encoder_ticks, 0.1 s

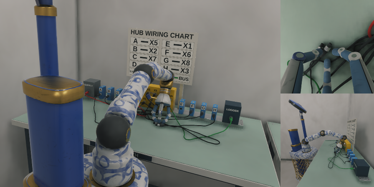R joints -17 62 -15 48 9 99 -15, 566 89 19, -45 -13 -88, 83 32 -47, 26, tips 0 -22 147, 19 11 146, -17 9 146. Torso joints 473. Base. Camera -485 -437 545, 81 51 -31, 55 -83 6
1855,2751,1878,2595,2149,3173,1879,26,0,-22,147,19,11,146,-17,9,146,473,0,0,2048

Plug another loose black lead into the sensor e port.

1859,2744,1878,2609,2147,3160,1870,29,0,-21,147,19,11,146,-21,12,147,472,0,0,2048
